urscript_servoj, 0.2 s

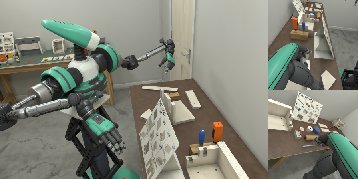R joints 58 93 -43 126 -112 65 -137, 449 -352 383, 17 -3 -99, 98 -8 17, 96, tips 15 -12 123, 21 106 124, 4 106 125, -13 107 122, -28 104 102. L joints -2 61 38 81 112 -115 -21, 295 475 334, -38 -56 -74, -83 56 0, 72, tips 15 12 123, 15 -106 124, 6 -44 74, -10 -40 66, -21 -39 60. Torso joints 396. Base. Camera 897 -842 971, -48 74 -48, 86 51 -8
servoj([1.0057, 1.6158, -0.7568, 2.1974, -1.9539, 1.1287, -2.3828]) # right
rq_move(0) # right
set_thumb([0.015, -0.012, 0.123]) # right
set_index([0.021, 0.106, 0.124]) # right
set_middle([0.004, 0.106, 0.125]) # right
set_ring([-0.013, 0.107, 0.122]) # right
set_little([-0.028, 0.104, 0.102]) # right
servoj([-0.0374, 1.0560, 0.6569, 1.4098, 1.9484, -2.0124, -0.3666]) # left
rq_move(64) # left
set_thumb([0.015, 0.012, 0.123]) # left
set_index([0.015, -0.106, 0.124]) # left
set_middle([0.006, -0.044, 0.074]) # left
set_ring([-0.010, -0.040, 0.066]) # left
set_little([-0.021, -0.039, 0.060]) # left
set_torso([0.396])
set_base([0.000, 0.000, 0.0000])

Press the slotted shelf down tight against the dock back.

servoj([1.0067, 1.6145, -0.7557, 2.1988, -1.9546, 1.1320, -2.3818]) # right
servoj([-0.0372, 1.0564, 0.6574, 1.4080, 1.9486, -2.0133, -0.3678]) # left
set_thumb([0.015, 0.013, 0.122]) # left
set_index([0.015, -0.105, 0.124]) # left
set_middle([0.006, -0.044, 0.073]) # left
set_base([0.004, -0.009, 0.1106])
